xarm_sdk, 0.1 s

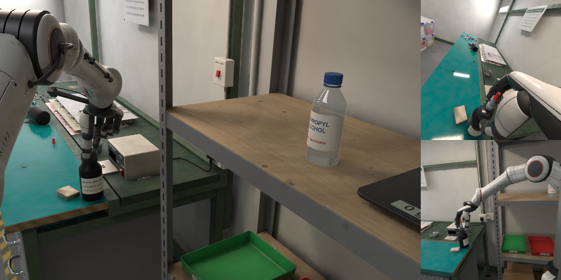R -223 800 170, -22 2 -97, -31 94 9, 58, tips 22 27 177, 34 106 178, 9 106 178, -14 57 94, -30 56 84. Camera 368 -183 625, -20 91 -36, 97 23 3
arm.set_servo_cartesian([-222.7, 800.1, 170.4, 174.8, -11.9, -160.5])
arm.set_gripper_position(362)
arm.move_thumb(21.5, 26.7, 176.5)
arm.move_index(33.5, 106.0, 178.1)
arm.move_middle(8.6, 106.2, 177.8)
arm.move_ring(-14.0, 57.4, 93.7)
arm.move_little(-30.2, 55.5, 84.5)

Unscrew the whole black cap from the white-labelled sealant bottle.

arm.set_servo_cartesian([-224.1, 799.1, 169.1, 174.8, -11.8, -160.4])
arm.set_gripper_position(336)
arm.move_thumb(21.5, 29.7, 176.6)
arm.move_index(33.5, 102.9, 178.1)
arm.move_middle(8.6, 103.2, 177.8)
arm.move_ring(-14.1, 57.5, 93.9)
arm.move_little(-29.8, 55.6, 84.4)
